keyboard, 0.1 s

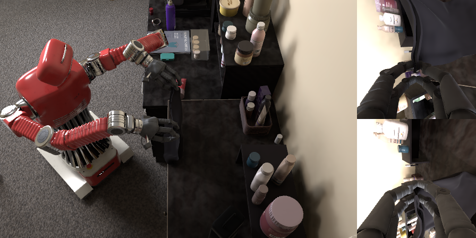R -19 1037 635, 88 47 11, -46 88 -6, 0, tips 18 -3 147, 18 7 148, -18 7 148, -18 -10 148. L -13 1036 875, 77 48 -42, -42 88 23, 1, tips 19 7 147, 18 -11 147, -18 -5 147, -18 4 147. Camera 1300, 0 83 56, 100 0 0

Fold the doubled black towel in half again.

L> x1
